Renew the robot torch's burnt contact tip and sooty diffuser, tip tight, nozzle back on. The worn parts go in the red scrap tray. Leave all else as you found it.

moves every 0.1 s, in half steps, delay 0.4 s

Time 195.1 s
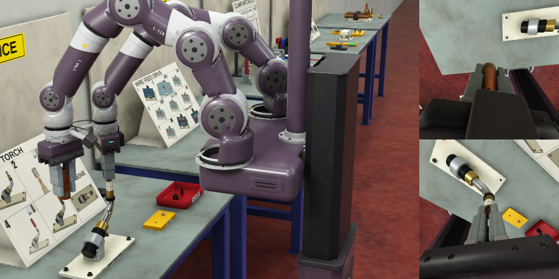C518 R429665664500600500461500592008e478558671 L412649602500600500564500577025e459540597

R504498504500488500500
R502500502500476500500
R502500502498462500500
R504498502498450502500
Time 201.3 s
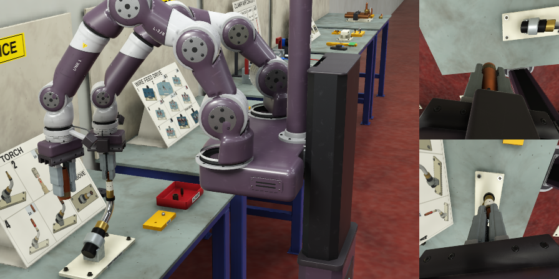C518 R429665664500600500599500489008e478559671 L413649602500600500564500577025e459540597

R502498500500602500500
R502498500500604500500
R502498500500604500500
R502498500500602500500
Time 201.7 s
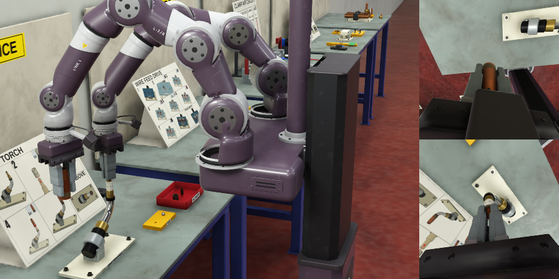C518 R429665664500600500554500416008e478559671 L413649602500600500564500577025e459540597

R502498500500602500500
R502498502500602500500
R502498502500602500500
R502498500500604500500
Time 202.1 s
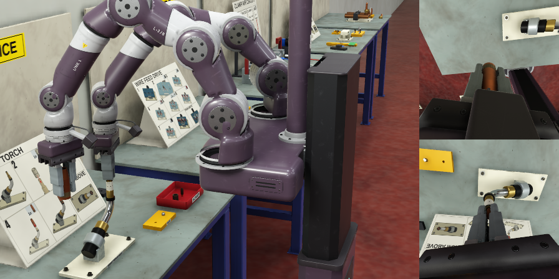C518 R429665664500600500479500402008e478559671 L413649602500600500564500577025e459540597

R502498500500604500500
R502498500500602500500
R502498500500602500500
R502498500500600500500
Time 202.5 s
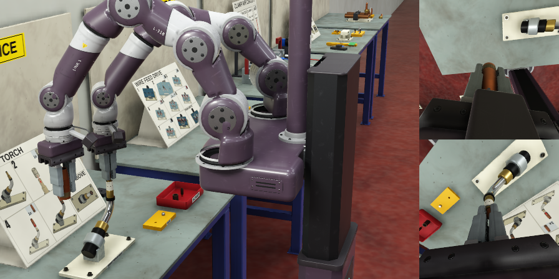C518 R429665664500600500416500445008e478559671 L413649601500600500564500577025e459540597

R502498500500592500500
R502498502500580500500
R502498502500568500500
R502498500500556502500
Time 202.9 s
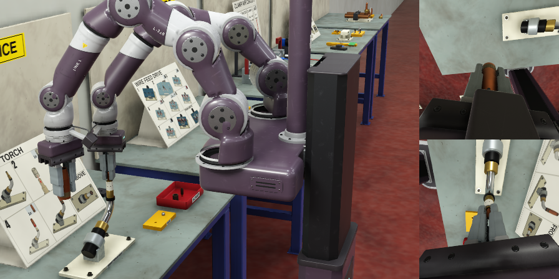C518 R429665664500600500402500521008e478559671 L413649602500600500564500577025e459540597

R502498500500540502500
R502498502500530500500
R502498502500526500500
R502498502500524500500
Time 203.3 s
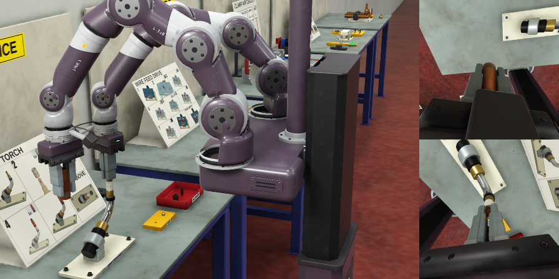C518 R429666664500600500429500570008e478559671 L413649602500600500564500577025e459540597

R502498502500514500500
hold
hold
R502498500500500500515
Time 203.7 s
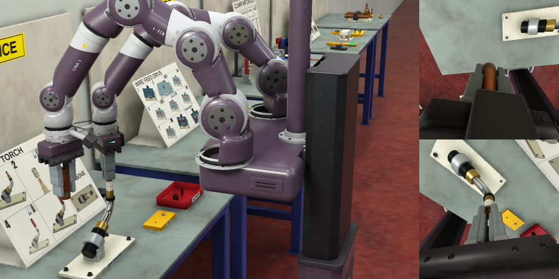C518 R429666664500600500455500589008e478559671 L413649601500600500564500577025e459540597

R502498500500500500509
hold
hold
R504498502500498500500
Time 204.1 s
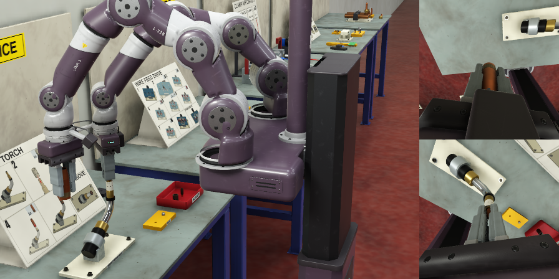C518 R429666664500600500461500592008e478559671 L413649602500600500564500577025e459540597

R504498502500488500500
R504498502500476502500
R502498502500464502500
R502498502500450500500
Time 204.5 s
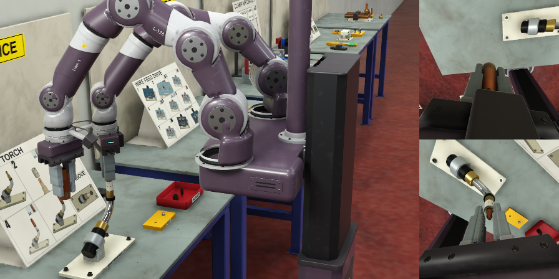C518 R429666664500600500460500592017e478559671 L412649602500600500564500577025e459540597

R504500502500436498500
R504500502500424500500
R502498502498410500500
R502498502498400500500
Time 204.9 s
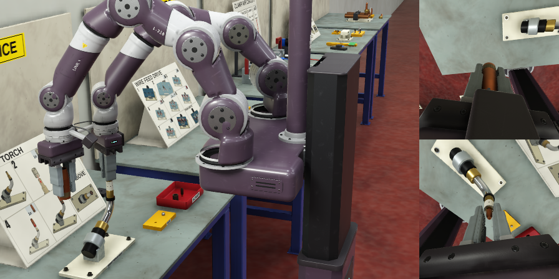C518 R429665664500600500441499581017e478559670 L413649602500600500564500577025e459540597

R502498502500394500500
R504498502500394500500
R504498500500394500500
R504498502500392500500
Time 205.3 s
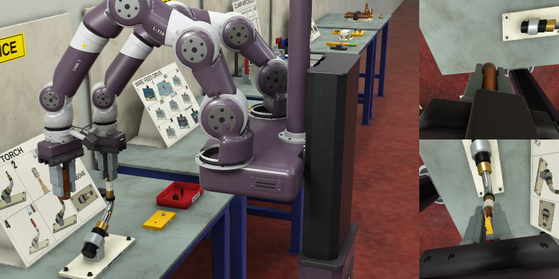C518 R429666664500600500405500531017e478559671 L412649602500600500564500577025e459540597

R502498502500394500500
R502498502500394500500
R502498502500394500500
R504498500500394500500
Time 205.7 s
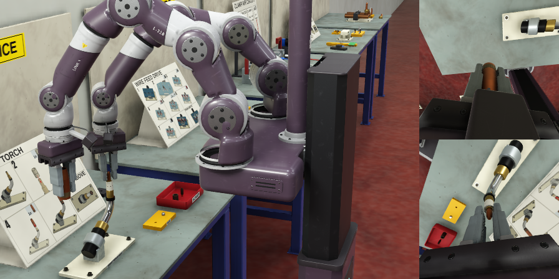C518 R429666664500600500412500452017e478559671 L412649602500600500564500577025e459540597

R504498500500394500500
R502498502500392500500
R502498502500394500500
R502498500500394500500
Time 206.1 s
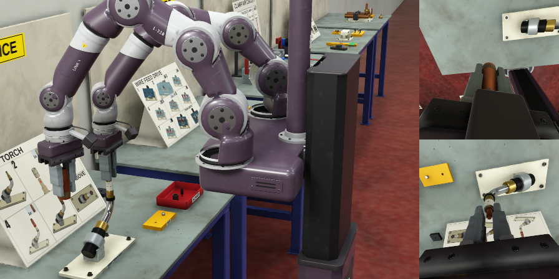C518 R429666664500600500474500403017e478559671 L412649602500600500564500577025e459540597

R502498500500392500500
R502498502500394500500
R502498502500394500500
R502498502500394500500
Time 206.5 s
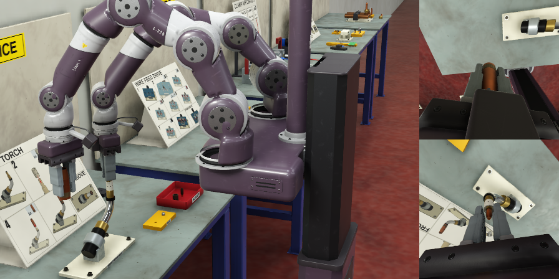C518 R429666664500600500543500410017e478559671 L413649602500600500564500577025e459540597

R504498502500394500500
R504498502500394500500
R502498502500394500500
R502498502498394502500
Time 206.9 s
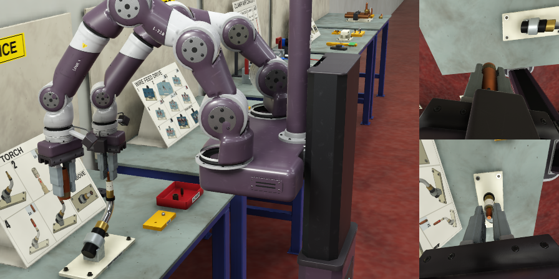C518 R429666664500600500598500480017e478559671 L412649602500600500564500577025e459540597

R502498502498404502500
R502500502500418500500
R502498502500432500500
R502498502500444500500
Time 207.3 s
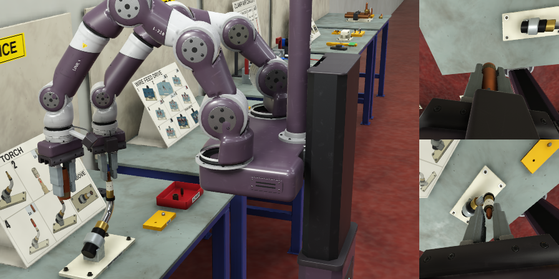C518 R429665664500600500582499557017e478559670 L413649602500600500564500577025e459540597

R502498502500458500500
R502498500500470500500
R502498500500484502500
hold
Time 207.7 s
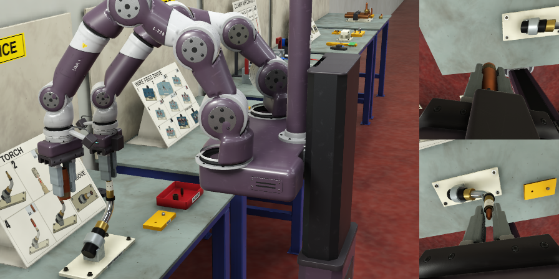C518 R429666664500600500536500593017e478559671 L412649602500600500564500577025e459540597

hold
R504498502500500500483
hold
R502498502
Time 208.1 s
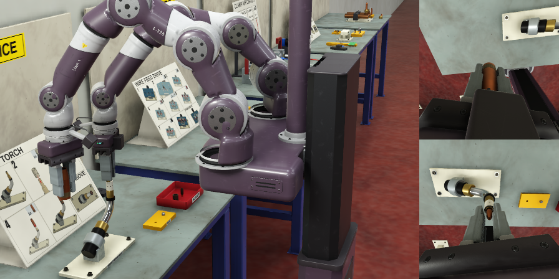C518 R429666664500600500517500598017e478559671 L412649602500600500564500577025e459540597

hold
hold
hold
hold
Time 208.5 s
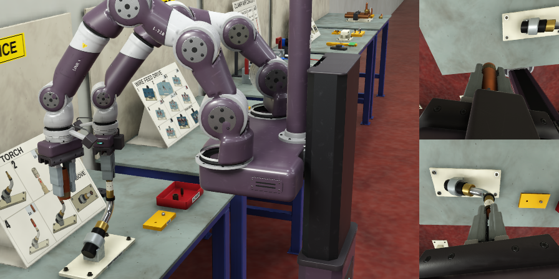C518 R429666664500600500517500599008e478559671 L413649602500600500564500577025e459540597

hold
hold
R500498502
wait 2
R500498502500512500500
R500498502500524500500
R500500502500526500500
R502500502500528500500
R502498502500536500500
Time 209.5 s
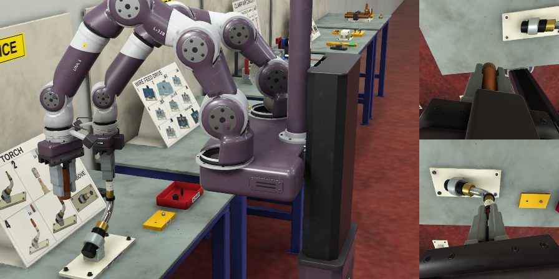C518 R429666664500600500518500598008e478559671 L413649601500600500564500577025e459540597

R502498502500548500500
R502498502500562500500
R502498502500574500500
R502498502500588500500
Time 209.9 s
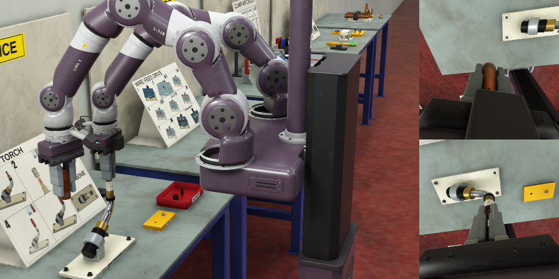C518 R429666664500600500536500593008e478559671 L413649601500600500564500577025e459540597

R502498502500598500500
R502498500502602500500
R500498500502602500500
R500500500500602500500
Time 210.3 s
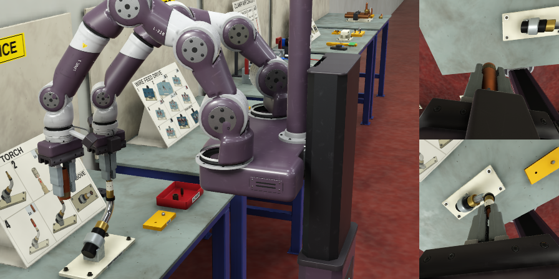C518 R429666664500600500579500562008e478559671 L413649602500600500564500577025e459540597

R500500500500602500500
R500500500500604500500
R502500500500602500500
R502498500500602500500
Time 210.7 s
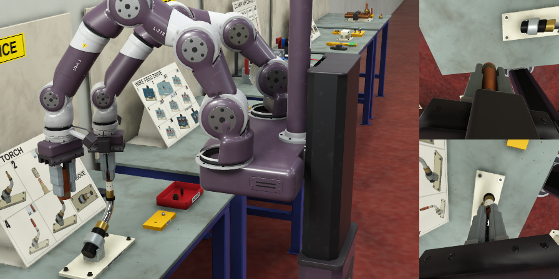C518 R429666664500600500600500499008e478559671 L413649602500600500564500577025e459540597

R502498500500602500500
R500498500500604502500
R500498500500604502500
R500498500500602500500
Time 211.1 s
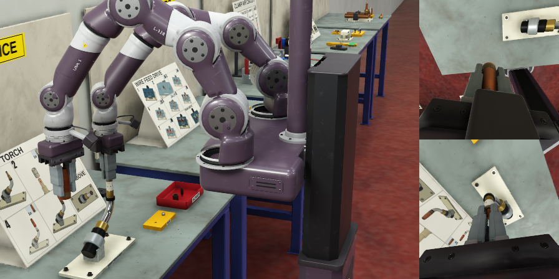C518 R429666664501600500563500422008e478559671 L413649602500600500564500577025e459540597

R500498500500602500500
R500498500500604502500
R500498502500604502500
R500498502500602500500
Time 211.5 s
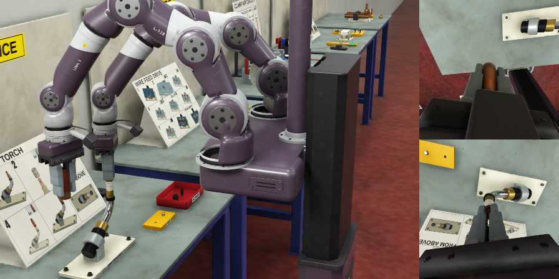C518 R429666664500600500489500401008e478559671 L413649602500600500564500577025e459540597

R500498500500602500500
R500498502500604502500
R500498502500602502500
R502498502500602500500
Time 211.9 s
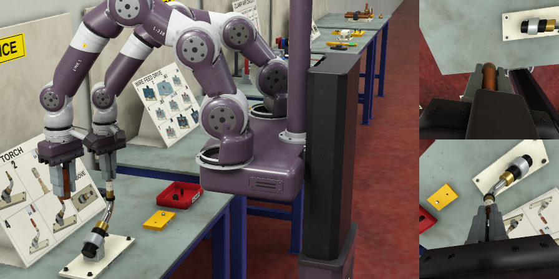C518 R429666664500600500422500438008e478559671 L413649601500600500564500577025e459540597

R502498502500602500500
R502498502500592500500
R502498502500580500500
R502498502500566500500
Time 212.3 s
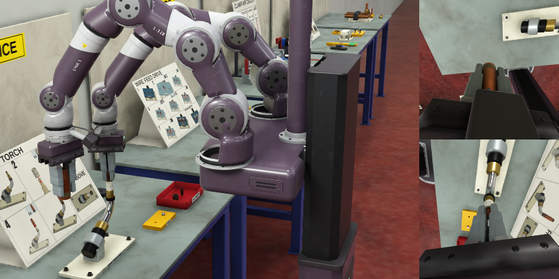C518 R429666664500600500400500501008e478559671 L413649601500600500564500577025e459540597

R502498502500554500500
R502498502502542500500
R502498502500530500500
R502498502500526500500
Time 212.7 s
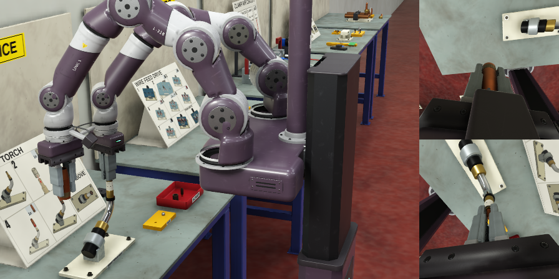C518 R429666664500600500429500570008e478559671 L413649601500600500564500577025e459540597

R502498502500524500500
R502498502500514500500
hold
hold
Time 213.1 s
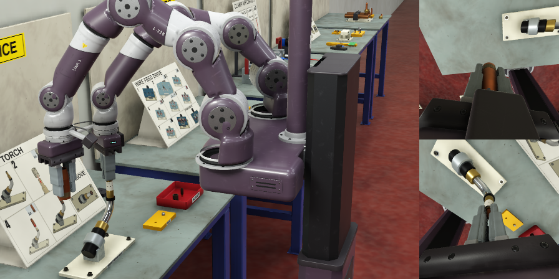C518 R429666664500600500450500587008e478559671 L413649602500600500564500577025e459540597

R502498502500500500515
R502498502500500500509
hold
hold
R504498502500498500500
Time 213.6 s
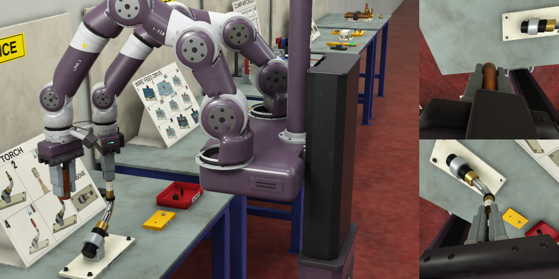C518 R429666664500600500460500592008e478559671 L413649602500600500564500577025e459540597

R502498502500488500500
R502498502500478502500
R502498500500464502500
R504498500500450500500
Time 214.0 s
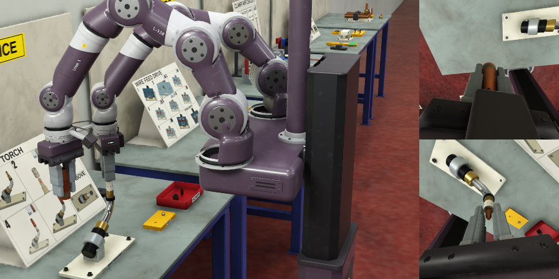C518 R429666664500600500460500592017e478559671 L412649602500600500564500577025e459540597

R504498502500436500500
R502498502500424500500
R502498502500410500500
R504498502500398500500
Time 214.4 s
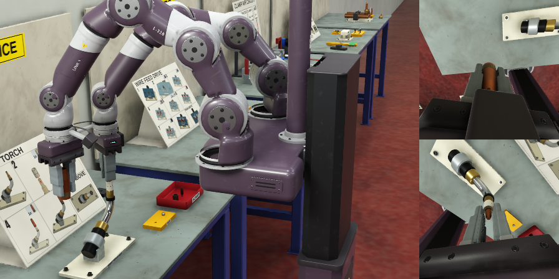C518 R429666664500600500449500586017e478559671 L412649602500600500564500577025e459540597

R504498502500394500500
R502498500500394500500
R502498500500394500500
R502498502500394500500
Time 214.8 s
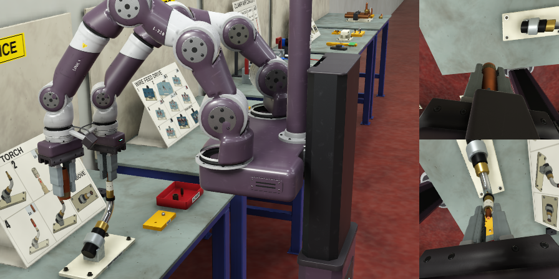C518 R429666664500600500409500540017e478559671 L412649602500600500564500577025e459540597

R504498502500394500500
R504498502500394500500
R502498502500394500500
R502498500500394500500
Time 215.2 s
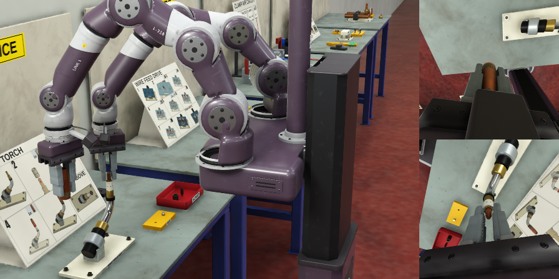C518 R429666664500600500408500462017e478559671 L413649602500600500564500577025e459540597

R502498500500392500500
R504500502500392500500
R502500502500394500500
R502498502500394500500
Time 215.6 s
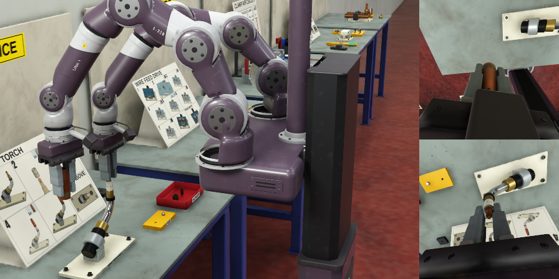C518 R429666664500600500464500407017e478559671 L413649602500600500564500577025e459540597

R502498502500394500500
R504498502500394500500
R504498502500394500500
R502498502500394502500
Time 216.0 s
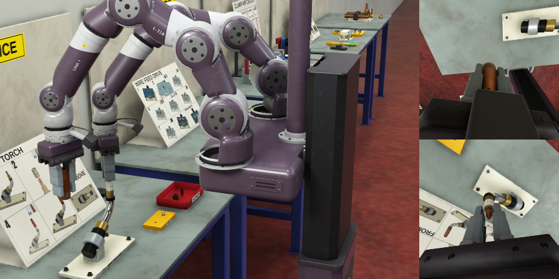C518 R429666664500600500544500410017e478559671 L412649602500600500564500577025e459540597

R502498502500394502500
R502498502500392500500
R502498502500394500500
R502498502500396500500
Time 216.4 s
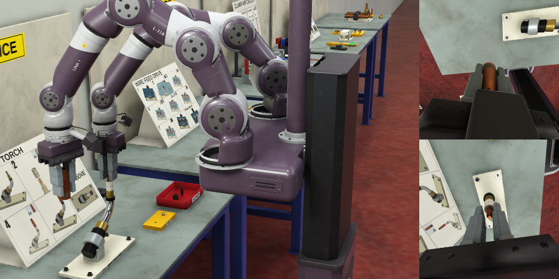C518 R429666664501600500595499470017e478559671 L412649602500600500564500577025e459540597

R504498500500404502500
R504498500500416502500
R504498502500432500500
R502498502500444500500
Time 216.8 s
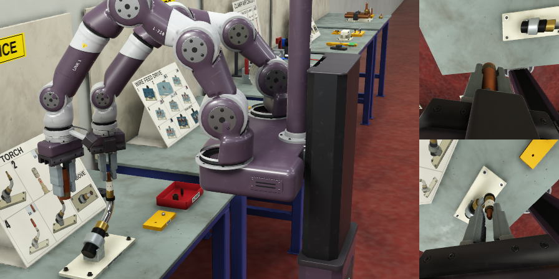C518 R429666664500600500592500540017e478559671 L413649602500600500564500577025e459540597

R502498502500458500500
R502498502500470500500
R502498500500484500500
hold
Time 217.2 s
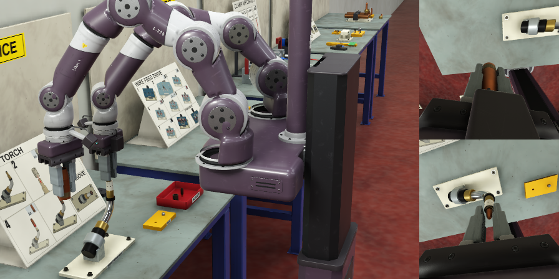C518 R429666664500600500541500591017e478559671 L413649602500600500564500577025e459540597

hold
hold
R504498502500500500483
hold
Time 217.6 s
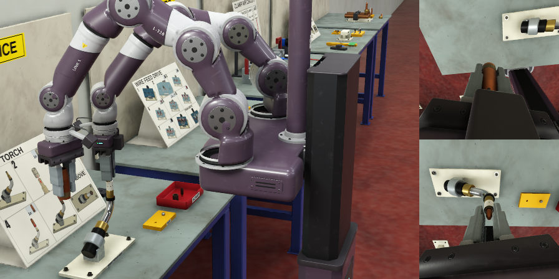C518 R429666664500600500518500598017e478559671 L412649602500600500564500577025e459540597

hold
hold
hold
hold
R502500502498512500500
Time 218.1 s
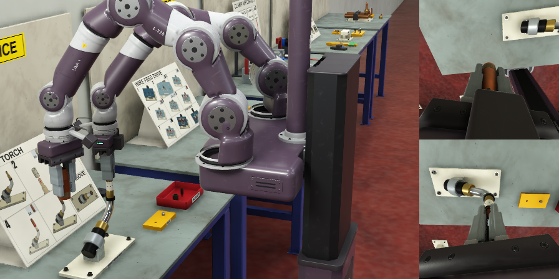C518 R429666664500600501517499599008e478559671 L412649602500600500564500577025e459540597

R504500502498524500500
R502500502500526502500
R502500502500528500500
R502500500500538500500
R502500500500550500500
R502500500500564500500
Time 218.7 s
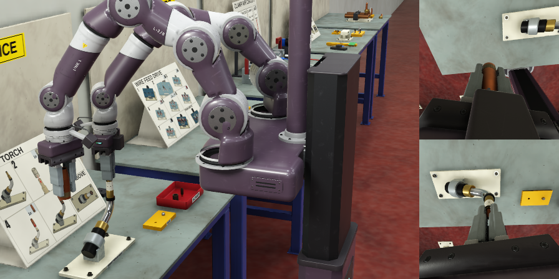C518 R429666664500600500526500597008e478559671 L413649601500600500564500577025e459540597

R502500500500578500500
R502500500500592500500
R502500500500602500500
R502500500500606500500
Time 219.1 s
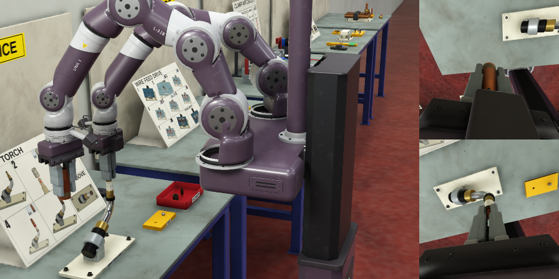C518 R429666664500600500548500588008e478559671 L413649602500600500564500577025e459540597

R502500500500608500500
R502500500500608500500
R502500500500606500500
R502500500500608500500
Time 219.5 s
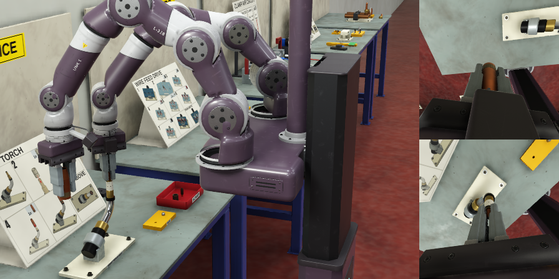C518 R429666664500600500594500534008e478559671 L413649602500600500564500577025e459540597

R500500500500608500500
R500498500500608500500
R500498502500608500500
R500498502500608500500
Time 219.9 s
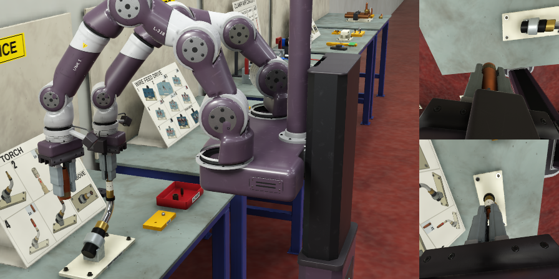C518 R429666664500600500589500455008e478559671 L413649602500600500564500577025e459540597

R500498502500608500500
R500498502500608500500
R500498502500608500500
R500498502500608500500
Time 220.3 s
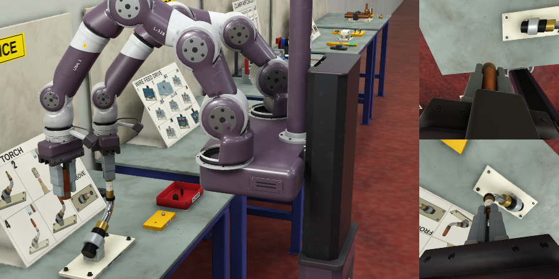C518 R429666664500600500528500404008e478559671 L413649602500600500564500577025e459540597

R500498502500606500500
R500498502500596500500
R500498502500584500500
R500498502500570500500
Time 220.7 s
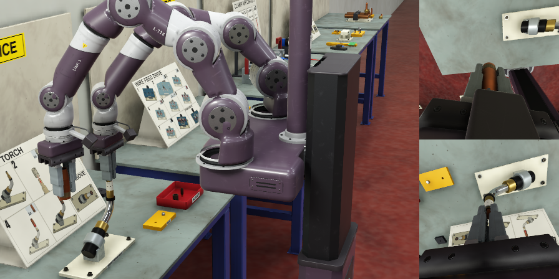C518 R429666664500600500449500414008e478559671 L413649601500600500564500577025e459540597

R500496502500558502500
R502496502500544502500
R502496502500532500500
R502498502500526500500
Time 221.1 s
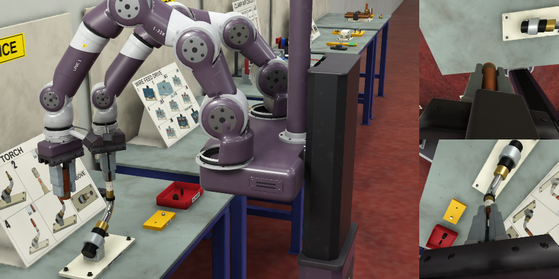C518 R429666664500600500405500470008e478559671 L413649601500600500564500577025e459540597

R502498502500524502500
R502498504500516500500
hold
hold
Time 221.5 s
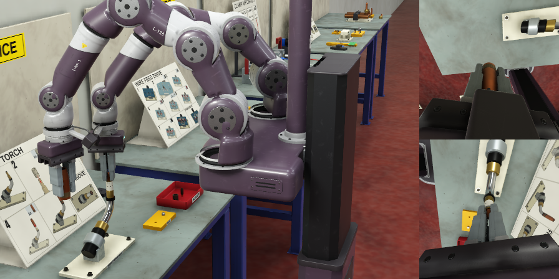C518 R429666664500600500400500505008e478559671 L412649602500600500564500577025e459540597

hold
R502498502500508500500
R502498502500518500500
R502498502500530500500
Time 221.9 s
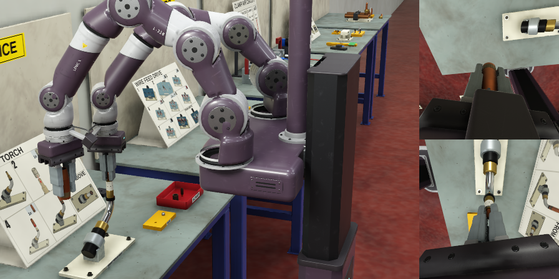C518 R429666664500600500401500517008e478559671 L413649601500600500564500577025e459540597

R502500504500540500500
R502500504500552500500
R502498504500562500500
R502498504500564500500
